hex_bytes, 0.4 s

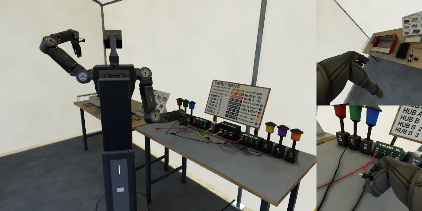R 205 689 1737, -30 88 37, 79 0 61, 3, tips 15 27 90, 15 47 92, 5 38 53, -8 36 47, -18 35 43. L -674 105 1855, 0 100 0, 17 0 -99, 81, tips 13 10 103, 18 -89 104, 3 -90 105, -11 -90 102, -24 -88 86. Base. Camera 1570, 0 28 96, 100 0 0

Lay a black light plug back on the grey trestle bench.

87280D8437F3803818FFF800800800800800800800800800800800800800800800800800800800800800000800800800800800800800800800800800800800800800800800800
